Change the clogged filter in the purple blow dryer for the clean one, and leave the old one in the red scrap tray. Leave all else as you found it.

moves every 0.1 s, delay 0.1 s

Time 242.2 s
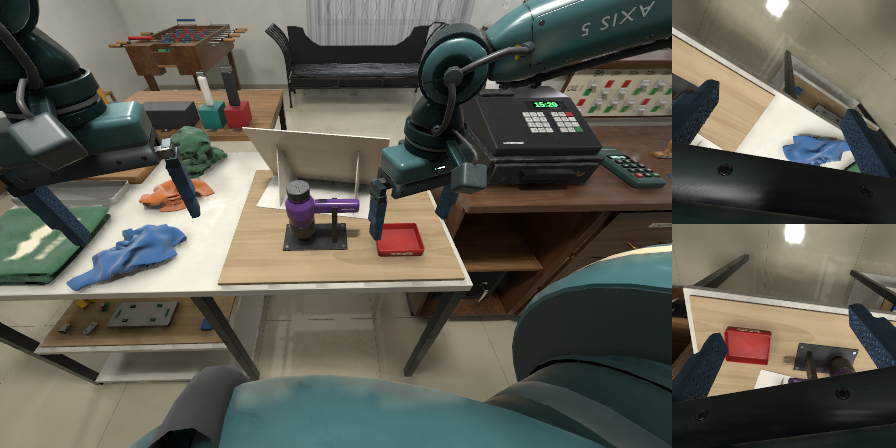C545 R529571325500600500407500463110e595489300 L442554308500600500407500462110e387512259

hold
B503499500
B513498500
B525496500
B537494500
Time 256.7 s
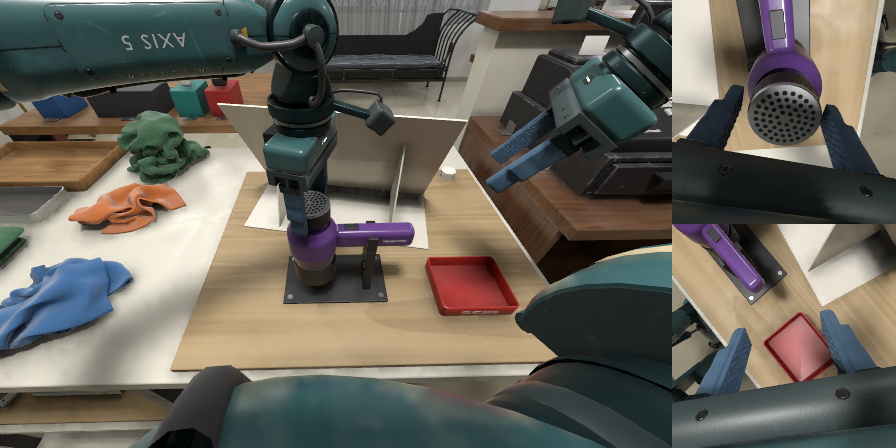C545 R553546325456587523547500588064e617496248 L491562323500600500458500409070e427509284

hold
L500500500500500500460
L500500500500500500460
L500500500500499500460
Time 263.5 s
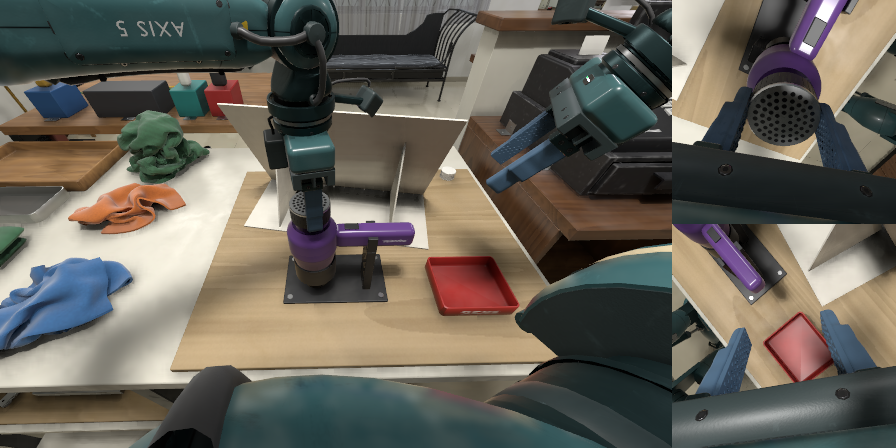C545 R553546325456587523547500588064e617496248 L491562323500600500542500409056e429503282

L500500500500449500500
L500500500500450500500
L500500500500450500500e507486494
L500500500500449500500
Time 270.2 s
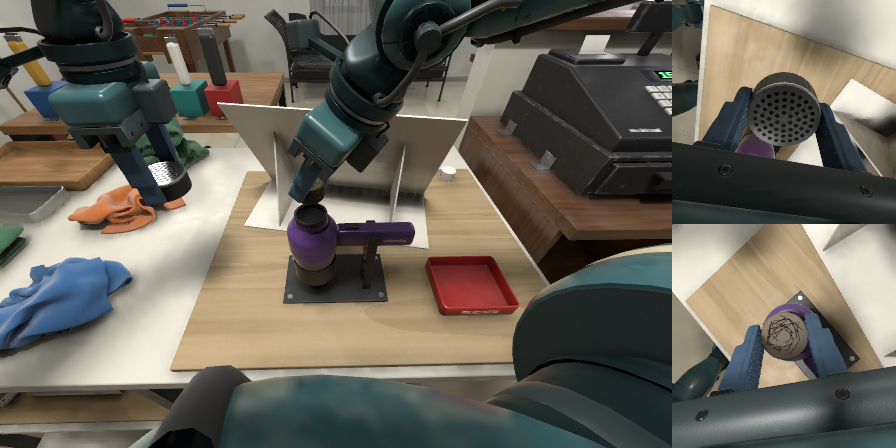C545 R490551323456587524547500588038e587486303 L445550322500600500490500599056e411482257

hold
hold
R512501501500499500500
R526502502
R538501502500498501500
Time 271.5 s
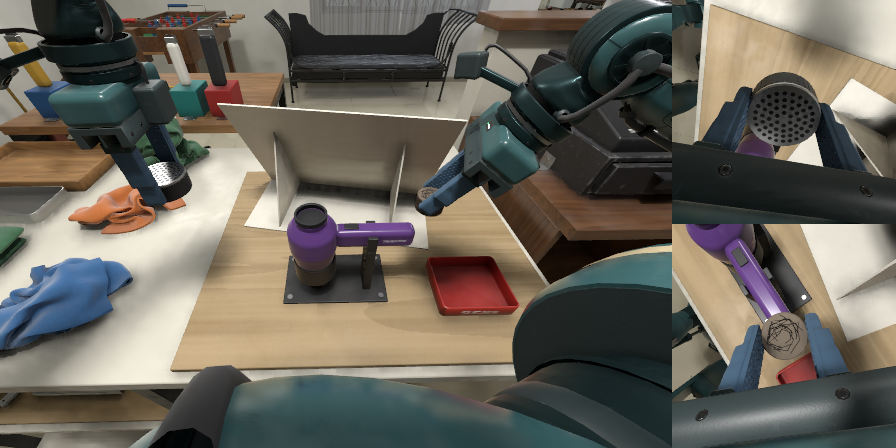C545 R537561324451586516531500595038e622552286 L445550322500600500490500599056e411482257

R537536494500486499500e490563469
R534538493500486499500e492544464
R533540493500486499500e499523458
R531539493500487499500e503508459
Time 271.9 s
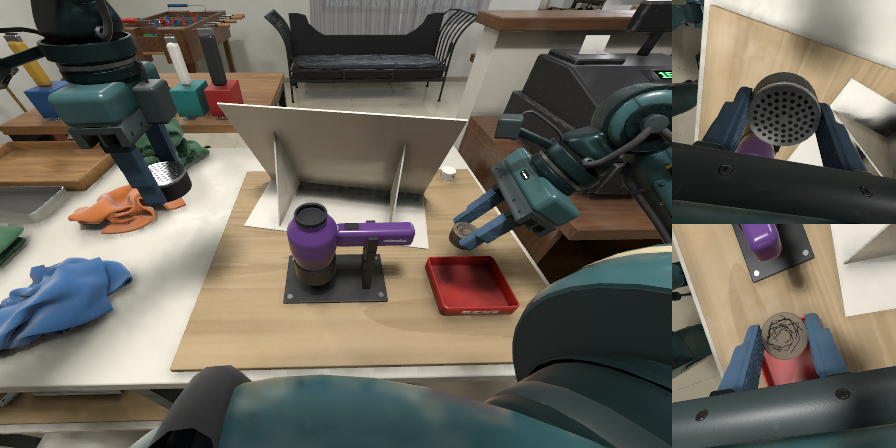C545 R553578321449586505509500600038e619573269 L445550322500600500490500599056e411482257

R527535494500489499500e504499466
R517529496500494499500e502498477
R507522499500498499500
R502513500
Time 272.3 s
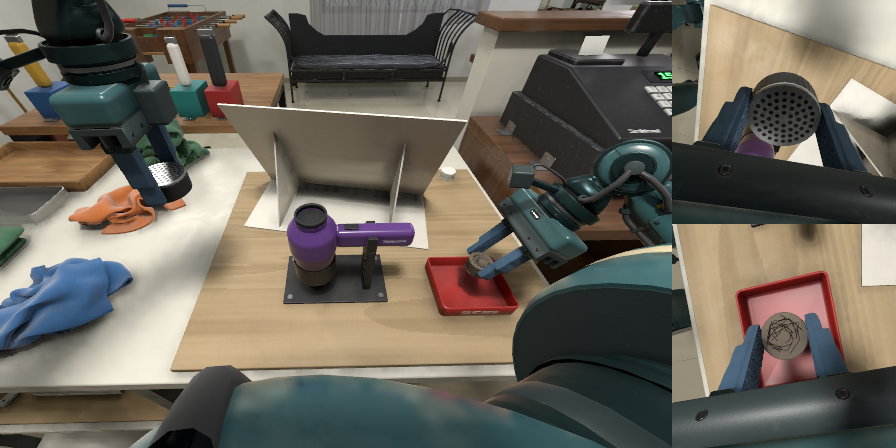C545 R560591319450586499498500600038e619574258 L445550322500600500490500599056e411482257

hold
hold
hold
R499508501
R498517501
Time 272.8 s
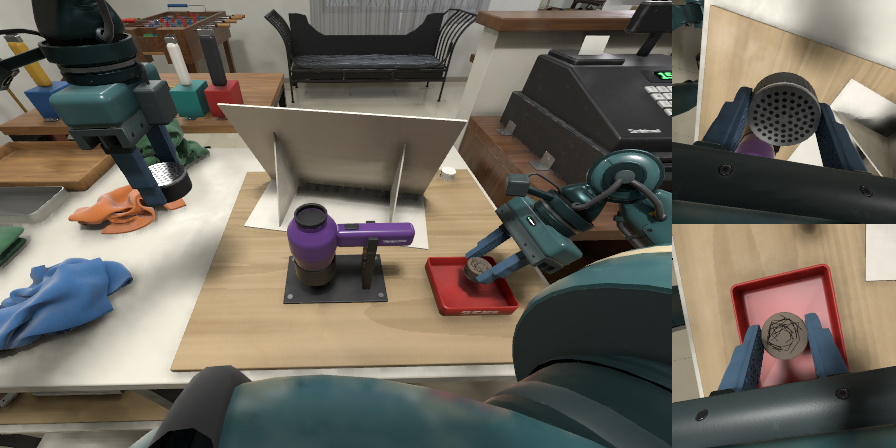C545 R561593319450587500498500600038e619575257 L445550322500600500490500599056e411482257

R499522500
R499522500
R499518500
R499513500
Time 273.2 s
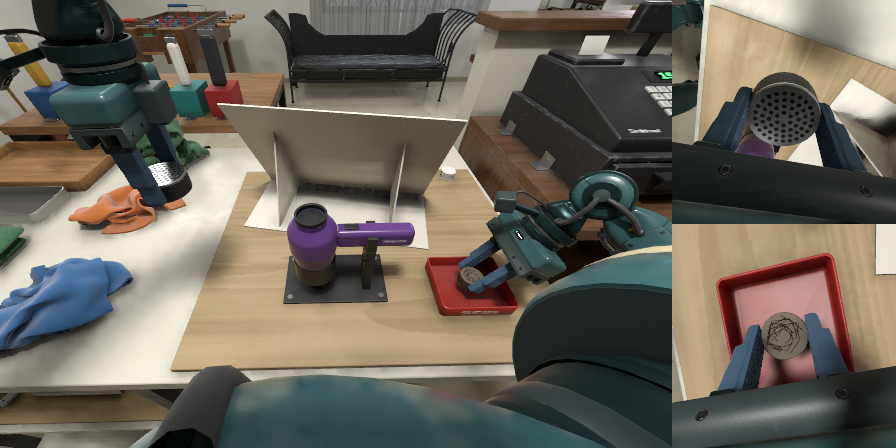C545 R560602319450587499498500600038e618577254 L445550322500600500490500599056e411482257

R500507500
R500503500500500500518
hold
hold
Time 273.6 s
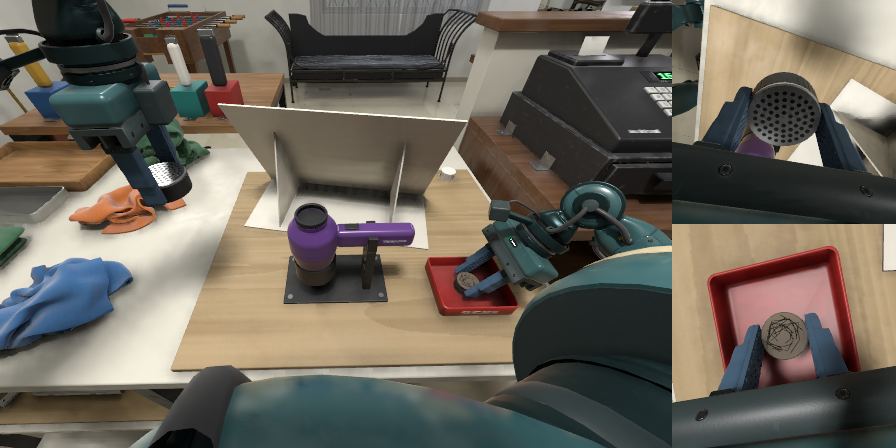C545 R560605319450587499498500600046e618577254 L445550322500600500490500599056e411482257

hold
hold
hold
R500488501500503500500
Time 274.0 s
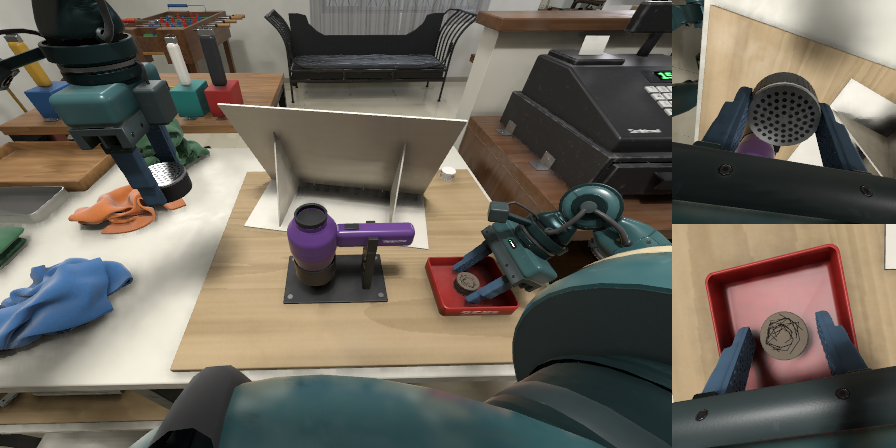C545 R560605319450587499498500600056e618577254 L445550322500600500490500599056e411482257

R501476502500506500506
R504469510500510500500
R508469519500512500500
R514481531500512500500
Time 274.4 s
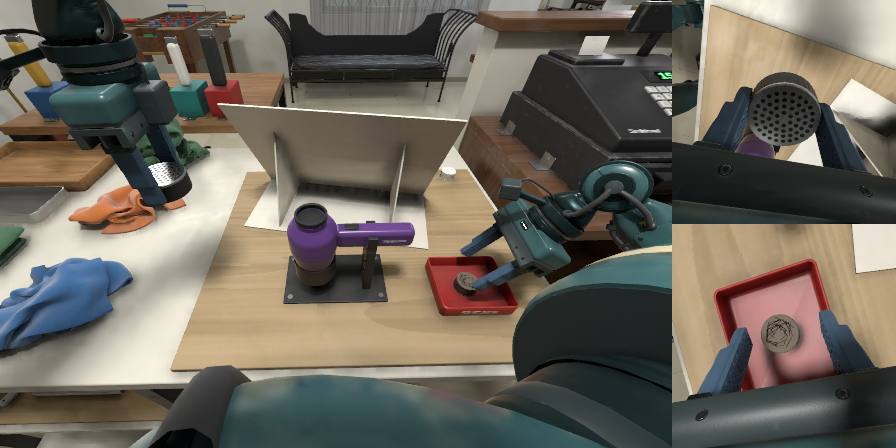C545 R561594323450587505510499600062e618576256 L445550322500600500490500599056e411482257

R519495541500512500500
R520502546499512500500
R518503548500512500500
R515502549501513500500e505480525
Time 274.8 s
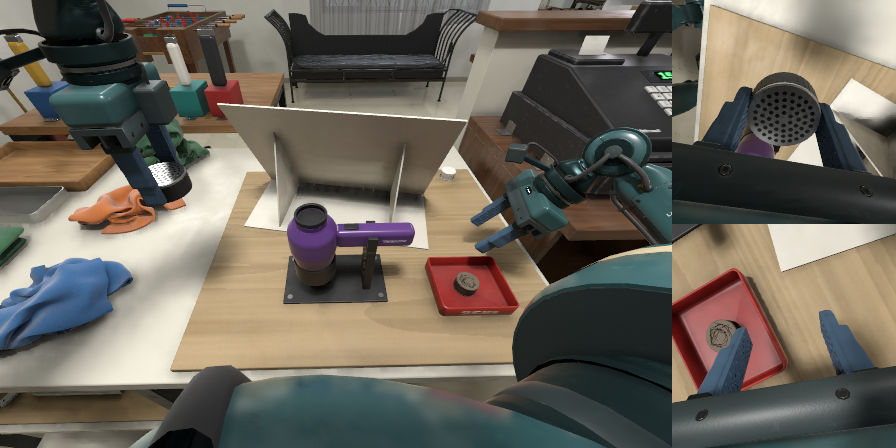C545 R570591343452587515530500595062e621569269 L445550322500600500490500599056e411482257

R513502549500514500500
R510502550500515500500
R506501550501515500500
R504501546501514500500
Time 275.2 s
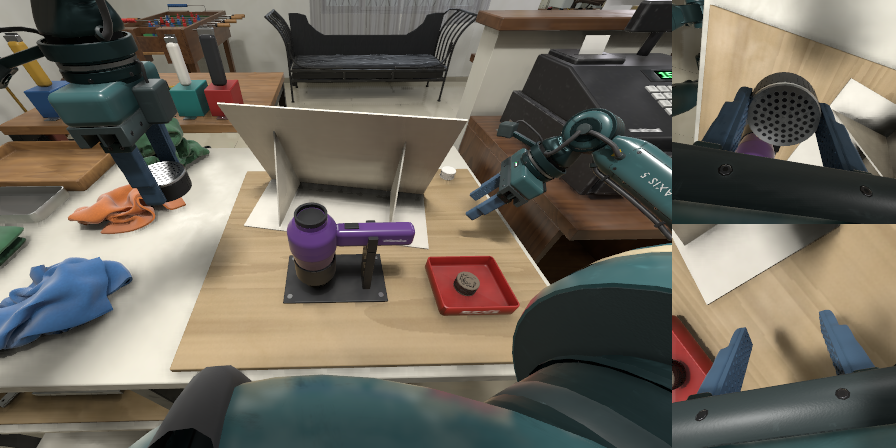C545 R575592365457587525550500586062e622557281 L445550322500600500490500599056e411482257

R502501541500512500500e499448527
R503501538500512500500e494428529
R506500538501513500500e484429531
R506500539501513499500e476449533
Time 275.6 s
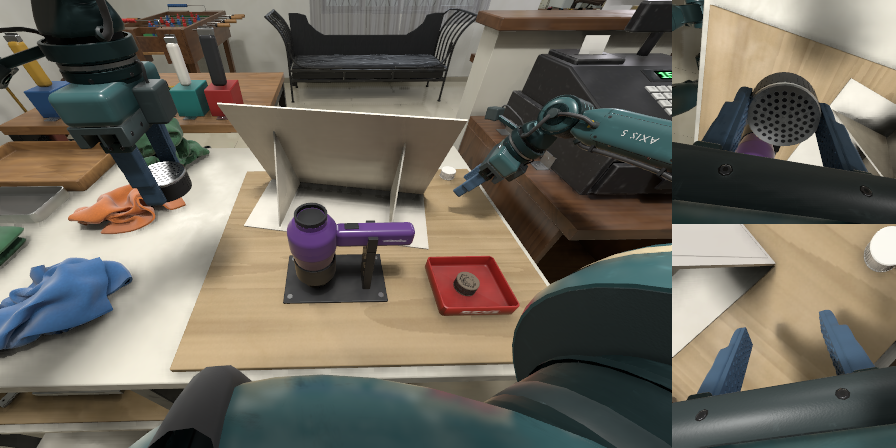C545 R577592383462587533566500575062e619529294 L445550322500600500490500599056e411482257

R504502543500513499500
R504502548500515500500
R504501548501515500500
R504501544501514500500
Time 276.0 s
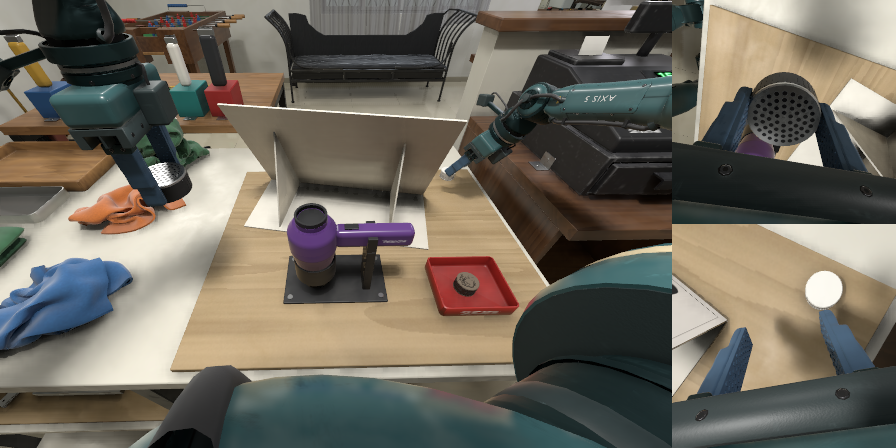C545 R578592403470587540580500560062e605519310 L445550322500600500490500599056e411482257

R503506532500510500500
R501513517500505500500
R501512506501502500500
hold
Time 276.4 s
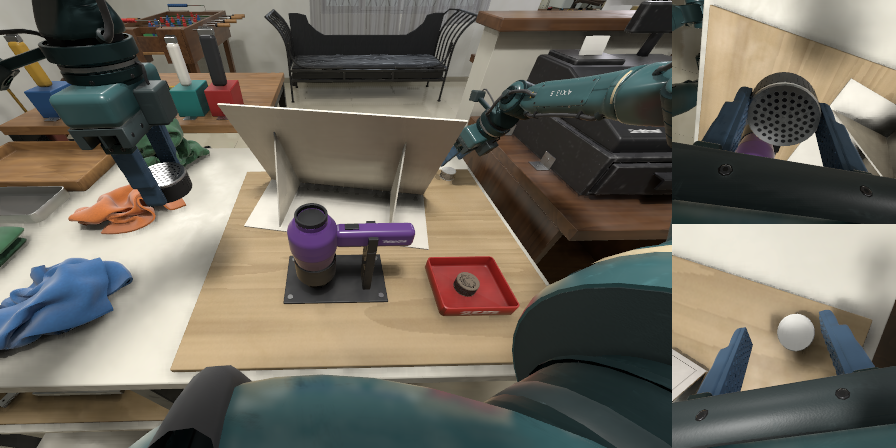C545 R579596412474587543585500552062e597522318 L445550322500600500490500599056e411482257

R501501500
hold
R500501500500500500497
R501507501
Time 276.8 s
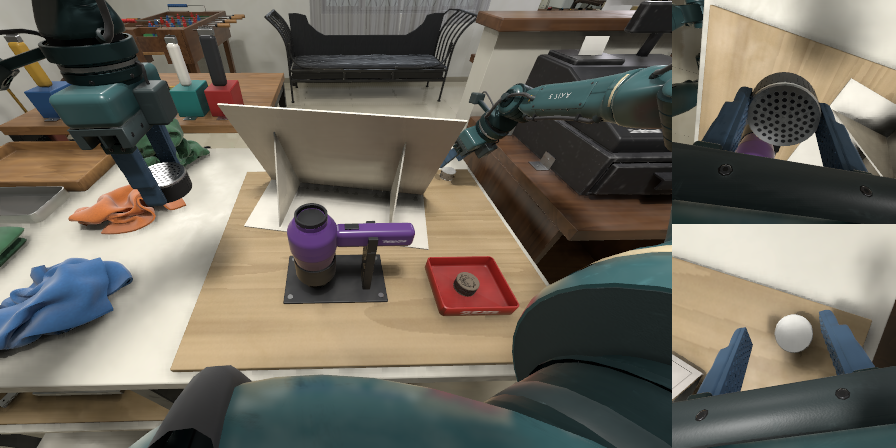C545 R579596412474586543586500552059e597522318 L445550322500600500490500599056e411482257

R501516501500500500497e493504506
R501520501e487500509
R500518501e480494512
R502513502e478493511
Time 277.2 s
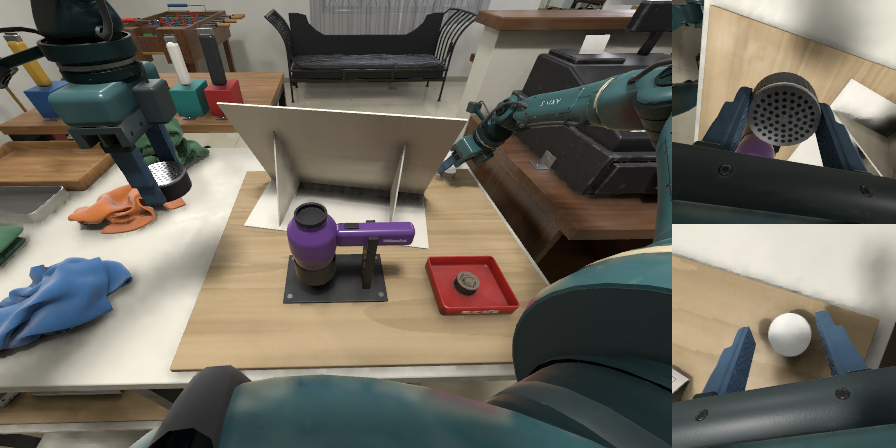C545 R579604413474587543585500552056e592522321 L445550322500600500490500599056e411482257

Re486496507
hold
hold
R500500500500501500473
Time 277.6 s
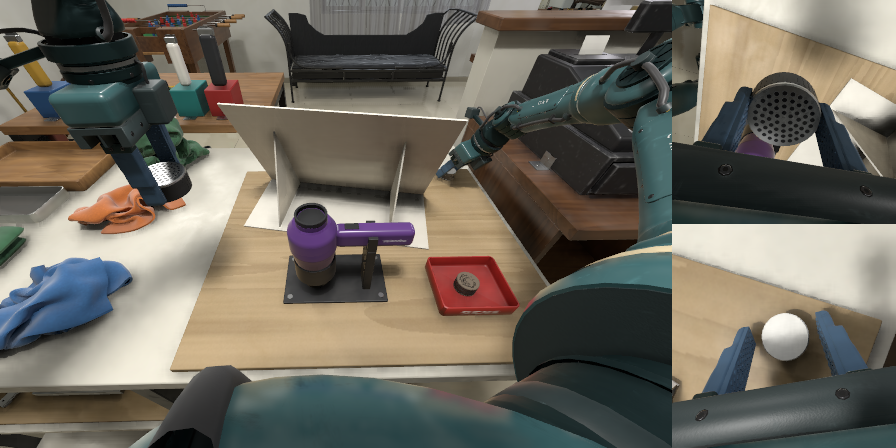C545 R580605413474586543585500552056e588521323 L445550322500600500490500599056e411482257

hold
hold
hold
hold
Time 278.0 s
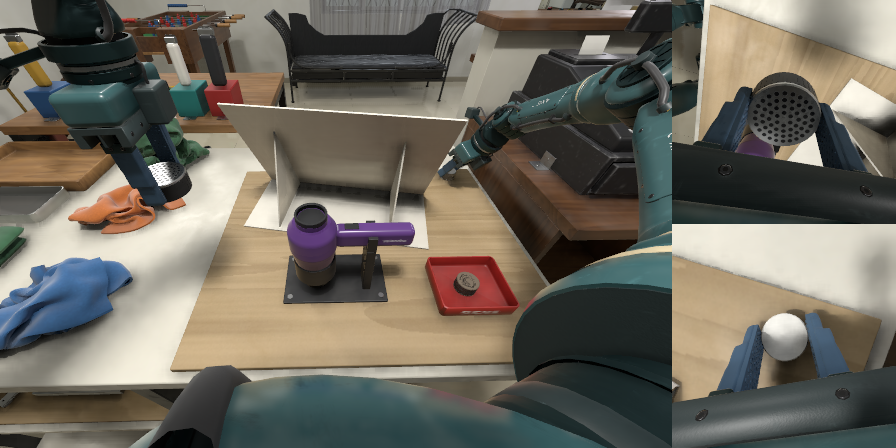C545 R580605413475586543586500551038e588521323 L445550322500600500490500599056e411482257

hold
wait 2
R500494500
R500488499
R500483499
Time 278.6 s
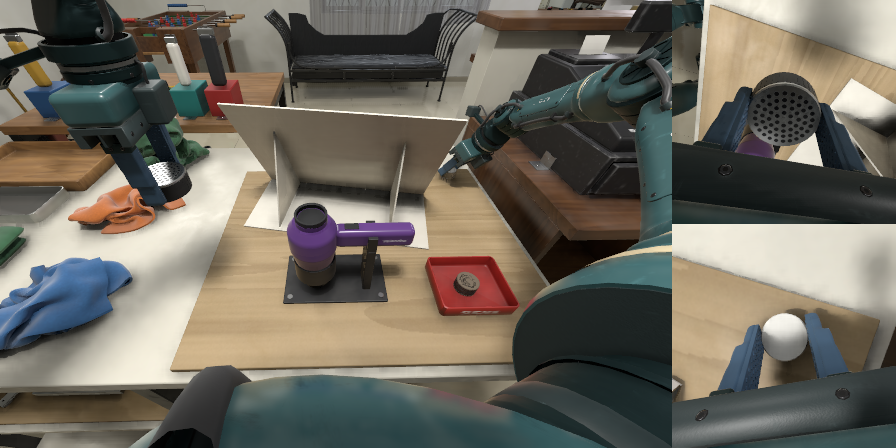C545 R580602413475586543586500551038e588519323 L445550322500600500490500599056e411482257

R500480500
R500481500
R499485500
R500492500
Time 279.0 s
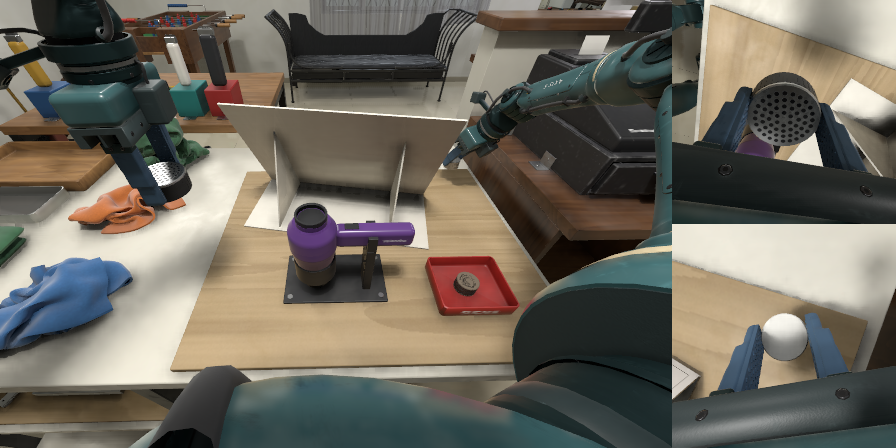C545 R580594413475586543586500551038e589514321 L445550322500600500490500599056e411482257

hold
hold
R500488500500499500500
R499474500
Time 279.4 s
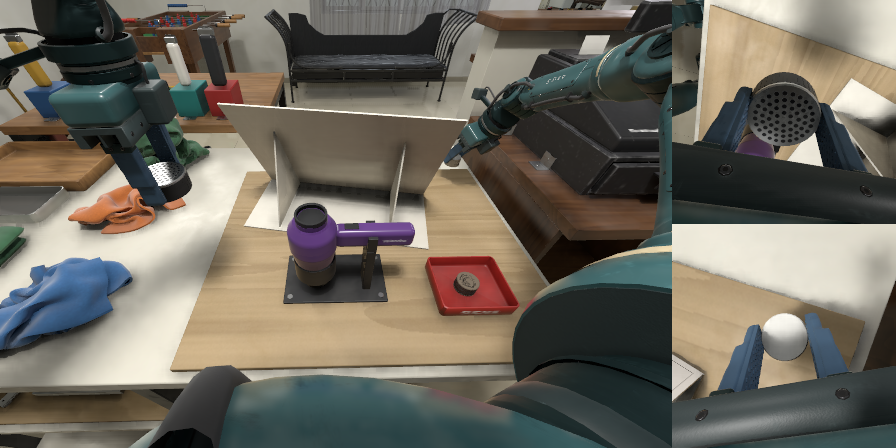C545 R580592413474586543586500552038e589513320 L445550322500600500490500599056e411482257

R499462499500499500500
R499455499
R499451499499499500500
R497450497499498500500
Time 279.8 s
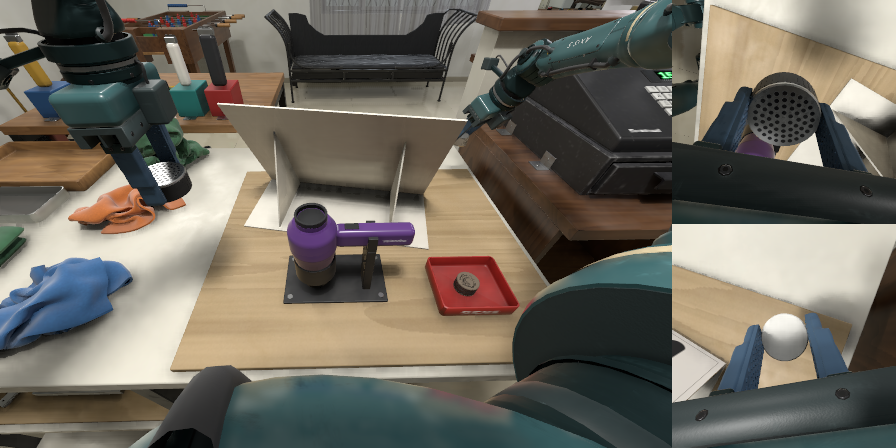C545 R579572413474587543585500553038e588504317 L445550322500600500490500599056e411482257

R494452491500498500500
R489453485500498500500
R483459478500496500500
R479465472499494500500e510478473
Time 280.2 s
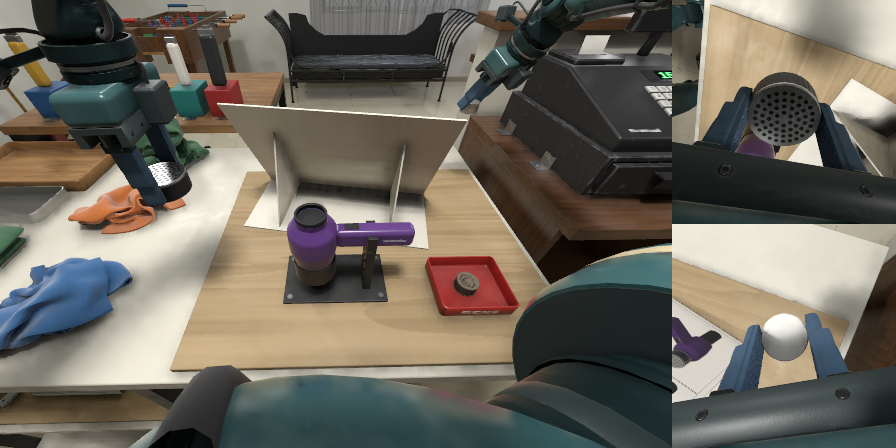C545 R576554408473586542584499555038e588496312 L445550322500600500490500599056e411482257

R475471467499494500500e515482471
R473475464500494500500e516485470
R472478462500494500500e516489471
R471479462499494500500e513491473
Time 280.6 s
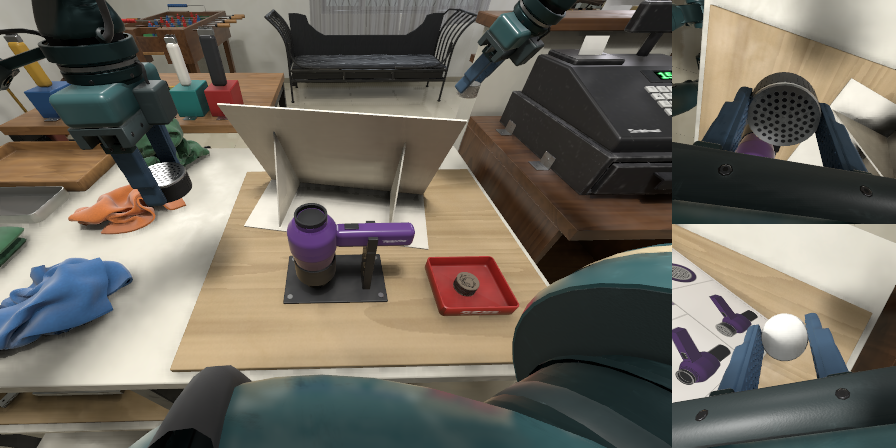C545 R563540391469586540578499563038e595485295 L445550322500600500490500599056e411482257

R471479462499494500500e512493475
R471479462499494500500e512496477
R470481462500494501500e512500480
R470483462500494500500e508498481
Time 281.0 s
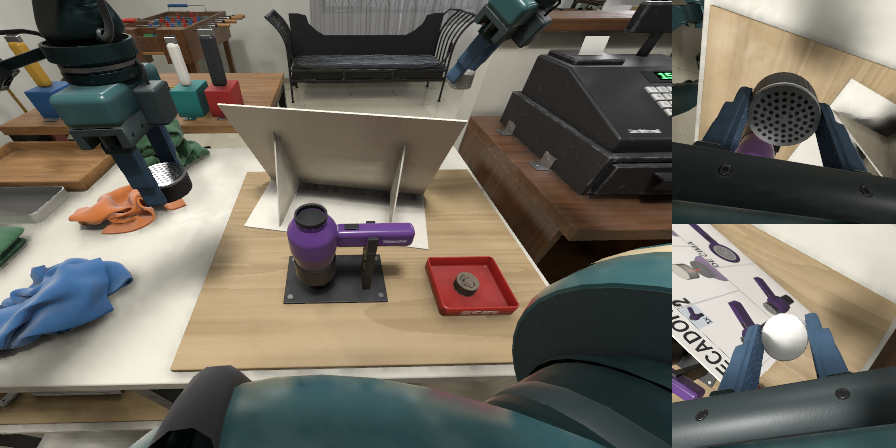C545 R550531374466586537572499569038e600483285 L445550322500600500490500599056e411482257

R468487462499494500500e506499485
R465492462499494500500e505500489
R464499463500494500500e502498491
R463504465500495500500e502499496
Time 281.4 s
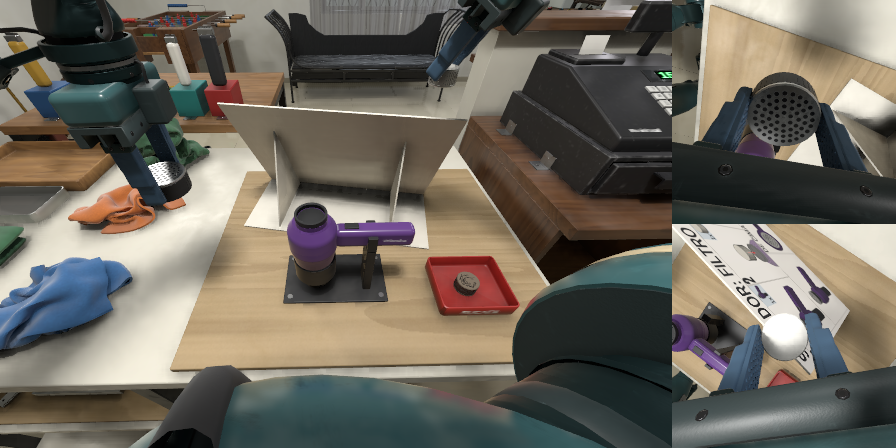C545 R535527357463587533566499575038e602482279 L445550322500600500490500599056e411482257

R462509467500495500500e499499501
R462514469499496501500e497500506
R462519472499496501500e493498509
R463522474500496500500e491498514
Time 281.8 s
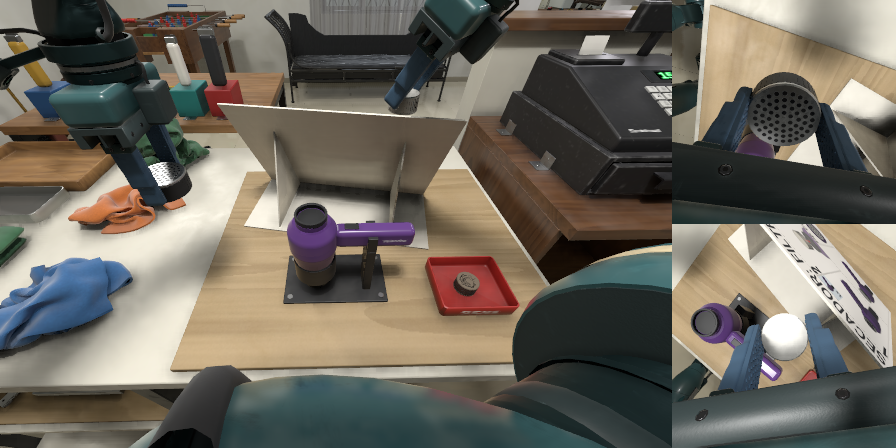C545 R518533343461587531561500579038e600481281 L445550322500600500490500599056e411482257

R463523475500496500500e490501520
R463524475500496501500e487502524
R463524475500496501500e483501526
R464523476500497500500e478500526
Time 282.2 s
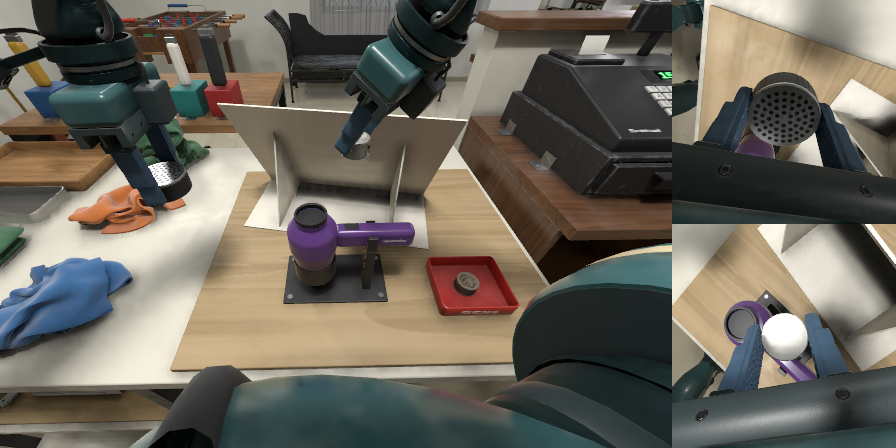C545 R501544332459587528556499583038e593481290 L445550322500600500490500599056e411482257

R468522479500497500500e476500525
R473521483500496501500e479503523
R484520490499494501500e489509522
R494518496499494501500e499515519
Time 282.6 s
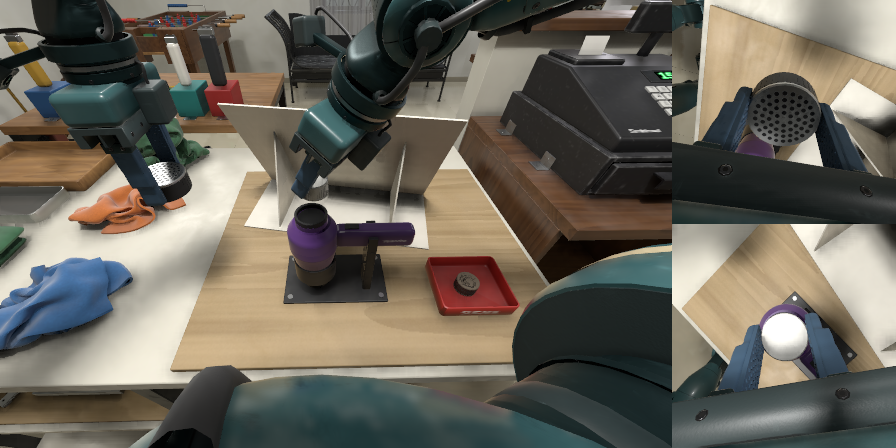C545 R490554324457587525550499587038e585482301 L445550322500600500490500599056e411482257

R499510500500496501500e503511511
Re501504504
R500500500
hold
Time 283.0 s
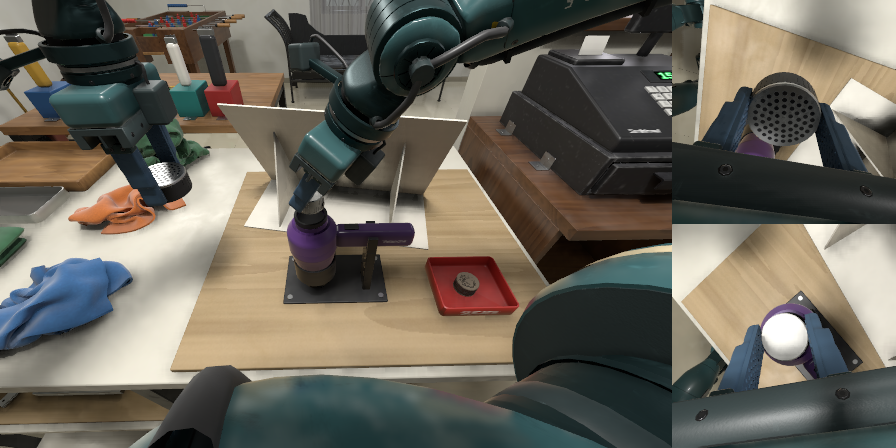C545 R490556324456586524547500588038e586485304 L445550322500600500490500599056e411482257

R500502500
R500505500e499503503
R500509500e499506506
R500509500e499507507
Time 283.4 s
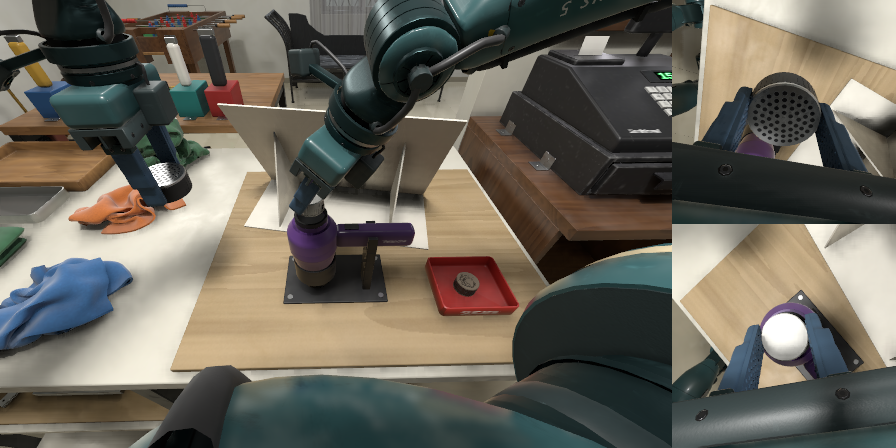C545 R490558324456587524547500588038e585486305 L445550322500600500490500599056e411482257

R500508500e499506507
R500507500e499504504
R500506500e498502502
R500505500e498501502
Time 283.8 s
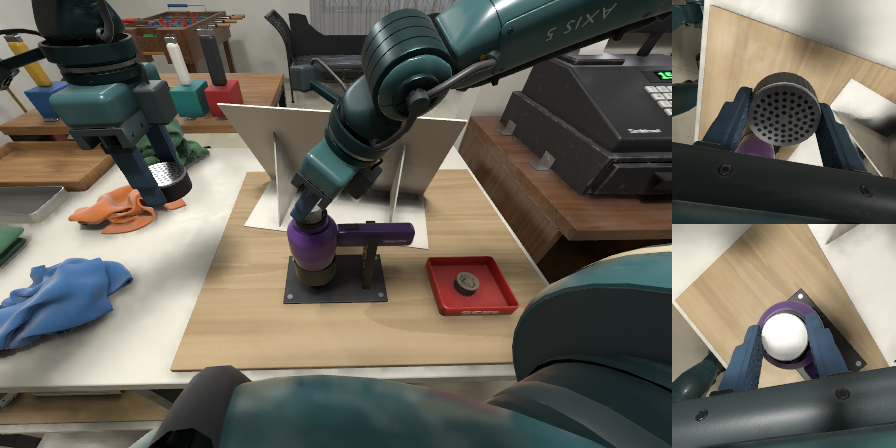C545 R489562324456586524547500588038e585488307 L445550322500600500490500599056e411482257

R500505500
hold
hold
hold
hold
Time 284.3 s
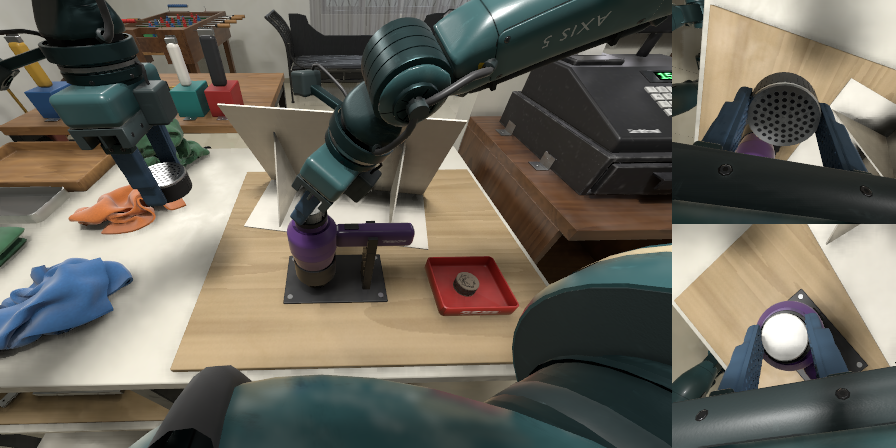C545 R489562324455586524547500588038e585488307 L445550322500600500490500599056e411482257

R501504500500500499516
hold
hold
hold
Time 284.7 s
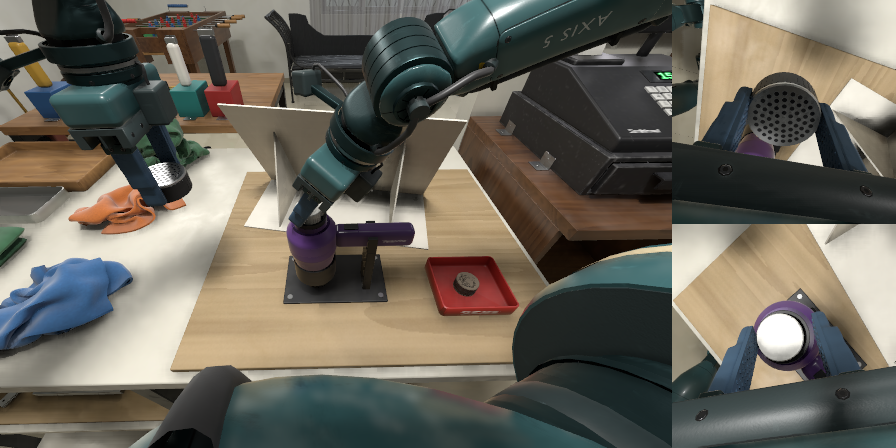C545 R489562324455586524547500588054e585488307 L445550322500600500490500599056e411482257

R500502499500500499504
R500494499
R501483499500500499510 L502500500
R507471500500500500500 L511500500
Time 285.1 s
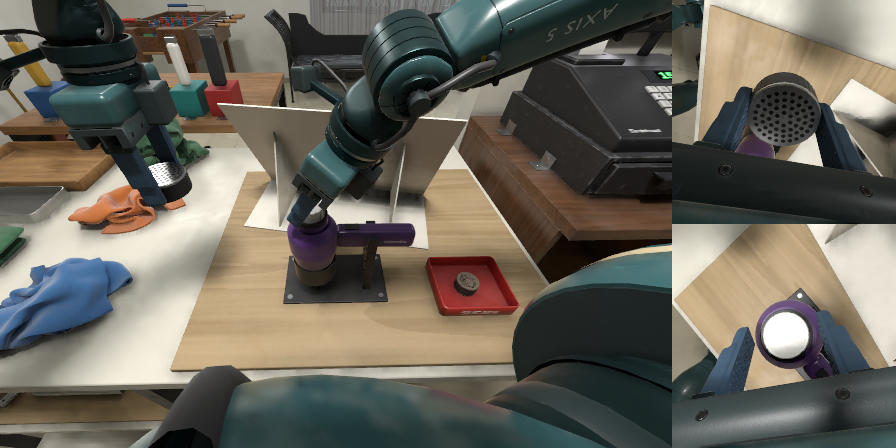C545 R490559324456587524547500588066e586488306 L445550322500600500490500599056e412482257

R517468500500500500509 L522500501
R533479500 L533501501
R544491501500500500508e548535485 L540502501
R550497501 L545501501
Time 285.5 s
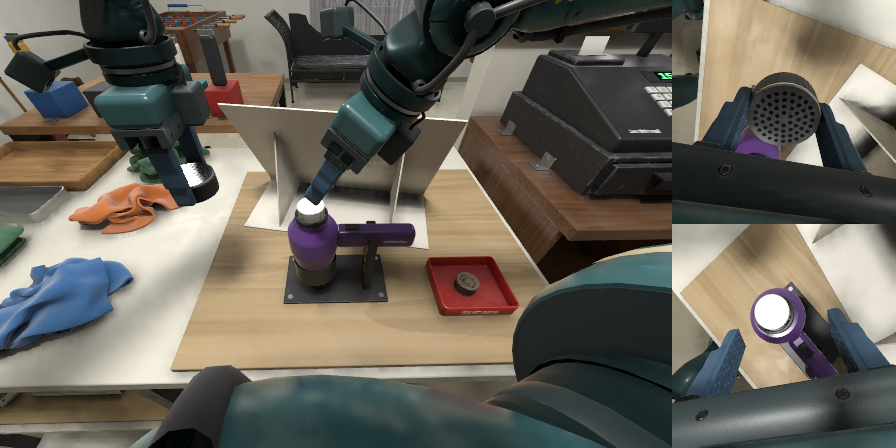C545 R503549324456586524547499588084e602496299 L459550322500600500490500599056e419481261

R551499501499500500508 L547501501
R549498500 L546502501
R549499500500499499508 L546503501
R550499501 L541502501
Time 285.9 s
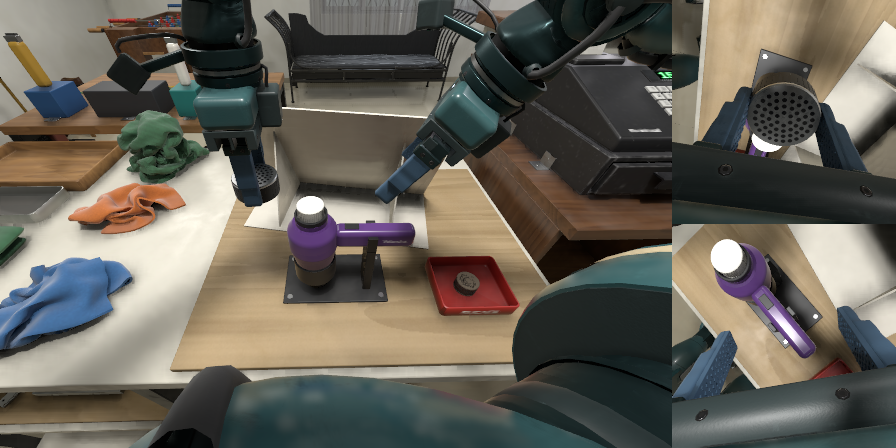C545 R525547324455586524547500588100e619522291 L479551323499600500490500599056e433481266

R550499501500500499507 L535503501
R547498501 L524509500
R543499502500501499503e499546492 L513514500
R534499502 L505516500
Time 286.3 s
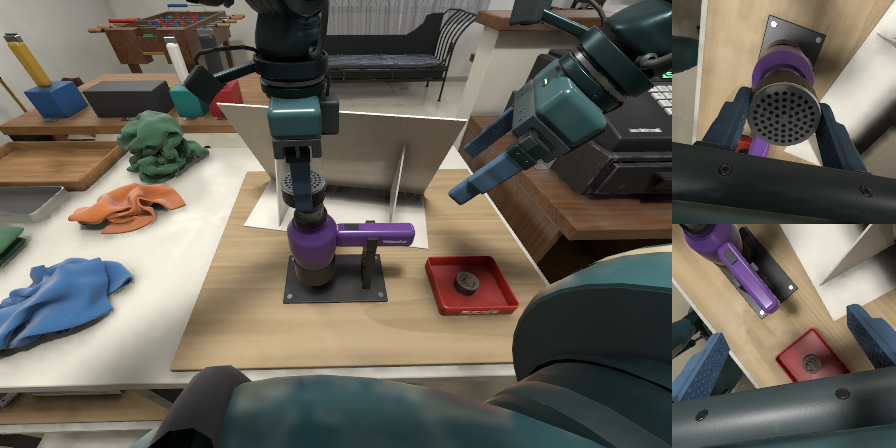C545 R546546324455586524547500588110e622549287 L490555323500600500490500599056e441483270

R524500501 L501515500
R512500501500500499500 L499509500
R504500501
R501500500 L500500500
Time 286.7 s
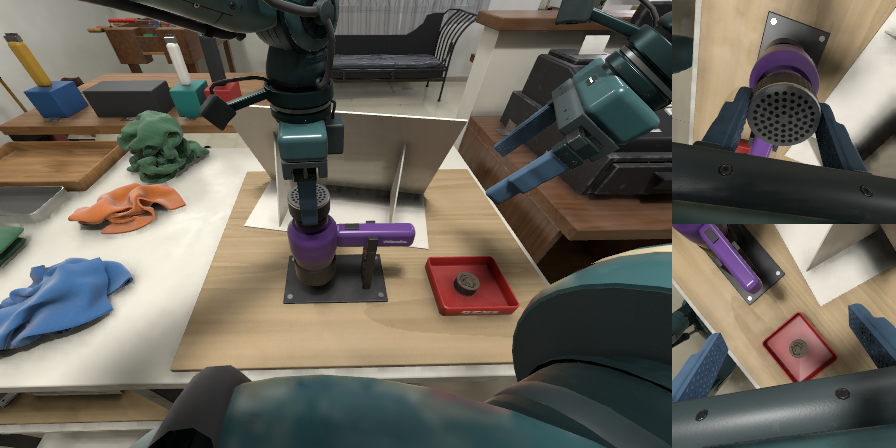C545 R552546325456586524547500588110e621555286 L491559323500600500490500599056e441484271

hold
hold
L500503500
L500505501
L500506501
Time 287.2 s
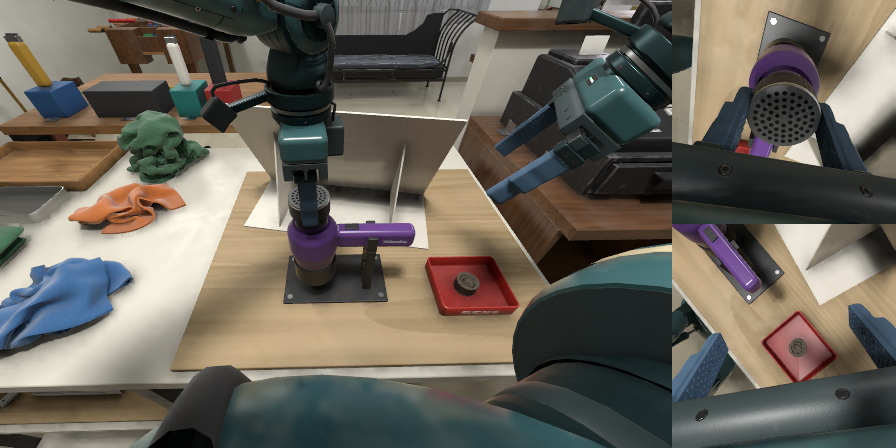C545 R553546325456586524547500588110e621555286 L491560323500600500490500599056e441485271

L500505500
L500505499
L500505500
hold
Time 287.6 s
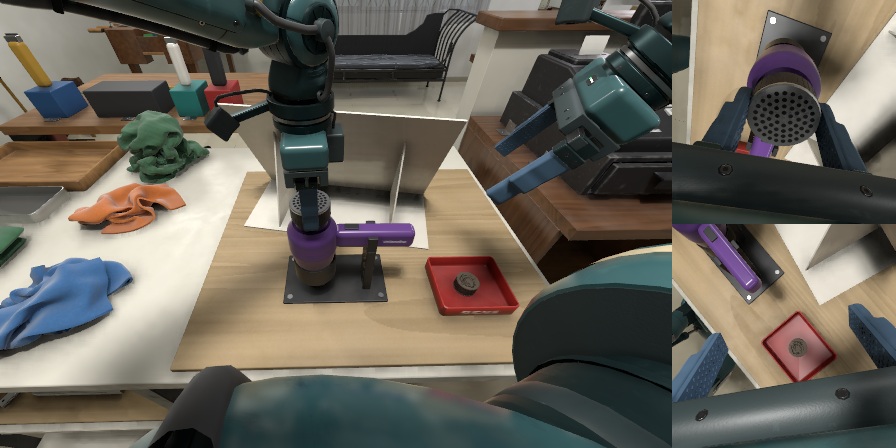C545 R553546325456586524547499588110e621555286 L491562323500600500490500599056e441485272

hold
L500503500500509500500
L500503500500521500500
L500503500500536501500
